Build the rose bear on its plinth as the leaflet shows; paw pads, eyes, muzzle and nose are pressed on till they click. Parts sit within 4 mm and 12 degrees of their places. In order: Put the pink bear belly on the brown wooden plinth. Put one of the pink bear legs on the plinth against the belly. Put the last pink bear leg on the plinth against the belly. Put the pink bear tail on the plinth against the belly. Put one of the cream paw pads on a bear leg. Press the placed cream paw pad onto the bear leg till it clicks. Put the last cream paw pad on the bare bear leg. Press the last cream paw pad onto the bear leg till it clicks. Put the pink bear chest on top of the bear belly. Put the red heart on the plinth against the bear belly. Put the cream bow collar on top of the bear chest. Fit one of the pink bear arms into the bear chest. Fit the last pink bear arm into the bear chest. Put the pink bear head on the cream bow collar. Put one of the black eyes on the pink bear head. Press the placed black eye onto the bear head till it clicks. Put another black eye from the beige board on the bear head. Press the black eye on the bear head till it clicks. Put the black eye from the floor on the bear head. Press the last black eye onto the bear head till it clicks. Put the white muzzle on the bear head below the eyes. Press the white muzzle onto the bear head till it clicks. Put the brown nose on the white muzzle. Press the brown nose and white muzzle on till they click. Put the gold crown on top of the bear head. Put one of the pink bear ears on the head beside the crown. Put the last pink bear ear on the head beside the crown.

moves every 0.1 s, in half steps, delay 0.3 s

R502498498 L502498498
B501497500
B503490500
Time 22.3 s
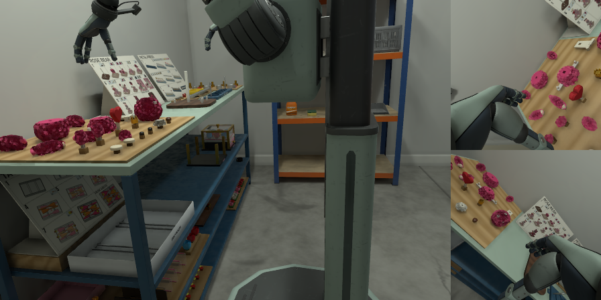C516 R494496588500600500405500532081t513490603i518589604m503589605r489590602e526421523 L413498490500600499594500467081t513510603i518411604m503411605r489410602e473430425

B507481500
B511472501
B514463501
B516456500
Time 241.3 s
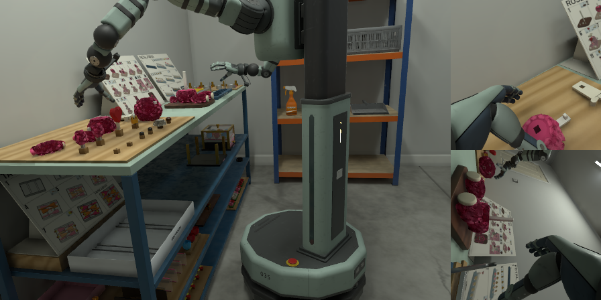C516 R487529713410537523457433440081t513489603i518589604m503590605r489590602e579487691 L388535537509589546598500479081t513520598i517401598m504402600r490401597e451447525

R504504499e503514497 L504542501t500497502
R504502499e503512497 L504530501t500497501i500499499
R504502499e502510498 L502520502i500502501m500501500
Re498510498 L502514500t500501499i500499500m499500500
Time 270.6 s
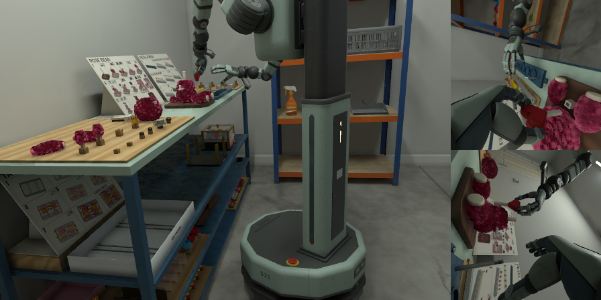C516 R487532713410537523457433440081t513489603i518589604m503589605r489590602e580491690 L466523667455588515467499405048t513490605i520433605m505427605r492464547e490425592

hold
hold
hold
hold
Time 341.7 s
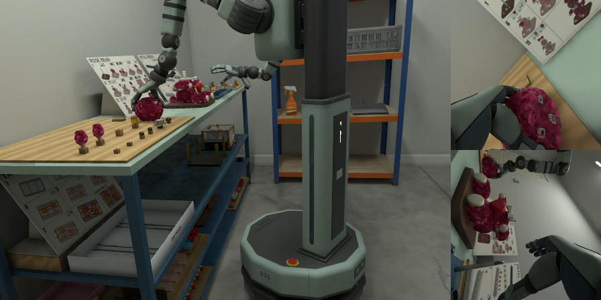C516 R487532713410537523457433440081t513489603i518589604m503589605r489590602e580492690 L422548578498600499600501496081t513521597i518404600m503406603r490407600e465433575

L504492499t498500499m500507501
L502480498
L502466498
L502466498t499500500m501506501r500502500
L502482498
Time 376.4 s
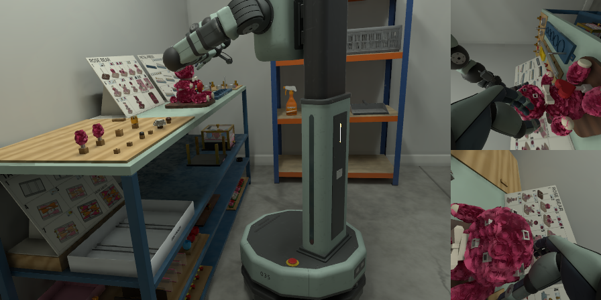C516 R442516686491598519410500456081t513489603i518586605m503590605r489590602e534456662 L468514652433572515512531406016t513475604i520446606m505446606r492466555e456504564

hold
hold
hold
hold
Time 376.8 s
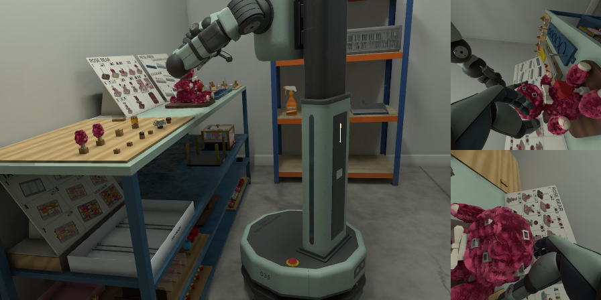C516 R442516686491598519410500456081t513489603i518586605m503590605r489590602e534456662 L468515651437576516516532407016t513475604i520446606m505446606r492466555e458509563

hold
R505498497 L504500499
hold
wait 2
L504502501498502502500t500504500i500497500m500497500
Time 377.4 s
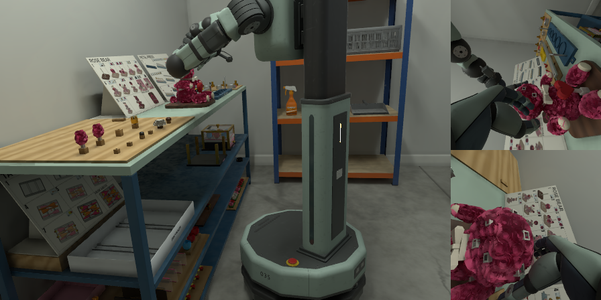C516 R442516686491598519410500456081t513489603i518586605m503590605r489590602e534456662 L469515651437576516516532407016t513475604i520446606m505446606r492466555e458509563

L507506503497504507500t500507500i500493500m500493500
L509510504497506513500t500510500i500491500m500491500
L510514506495506515500t500507500
L510520506492508520500
L511522506491510523500
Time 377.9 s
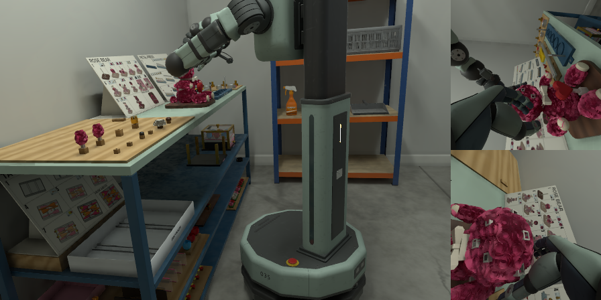C516 R442516686491598519410500456081t513489603i518586605m503590605r489590602e534456662 L469516651435574516512531406025t513479605i520442606m505442606r492466555e457508563

L512524508491510524500
L512526508491512524500
L512526508491512524500
L511526506491510524500
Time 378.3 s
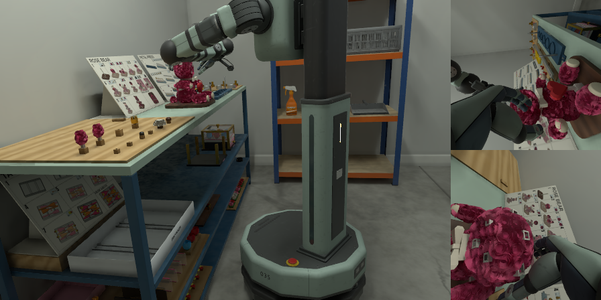C516 R442516686491598519410500456081t513489603i518586605m503590605r489590602e534456662 L470520653424563516502527404035t513485605i520437606m505437606r492466555e453497566

L511524506489510525500
L511524506489510523500
L510522506492508520500
L507516505493508516500
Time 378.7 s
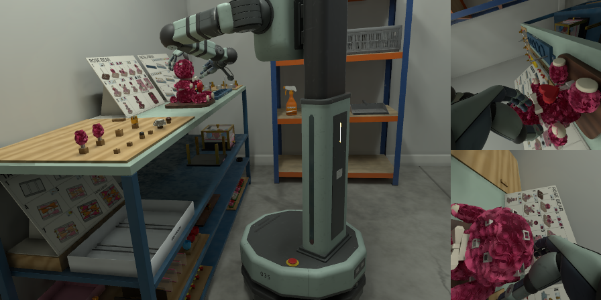C516 R442516686491598519410500456081t513489603i518586605m503590605r489590602e534456662 L472526655415549519489519402035t513485605i520437606m505437606r492466555e453483575

L505510503494506511500
L504508501498504509500
L504506499499502506500
L504504499499502504500
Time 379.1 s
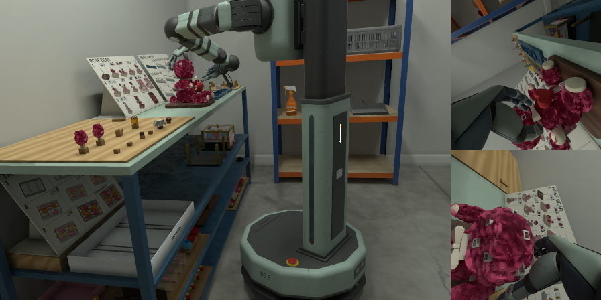C516 R442516686491598519410500456081t513489603i518586605m503590605r489590602e534456662 L473530657410537522480510402035t513485605i520437606m505437606r492466555e457476583

hold
hold
hold
Lt500501500i500498500m500500499
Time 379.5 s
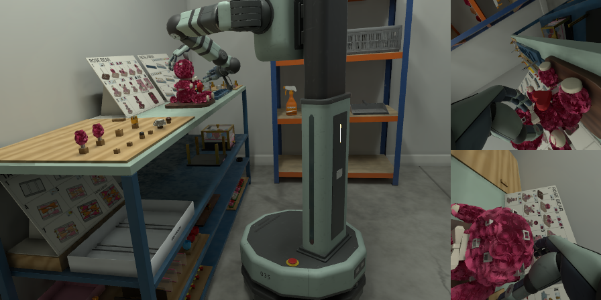C516 R442516686491598519410500456081t513489603i518586605m503590605r489590602e534456662 L474531657409534524478508403035t513485605i520437606m505437606r492466555e459474586

Lt500506501i498492501m499508496
Lt500515501i496483501m499519483
Lt500522499i494480499m500525467
Lt500520498i495483497m501518463
Li496490497m501508477
Lm500501489
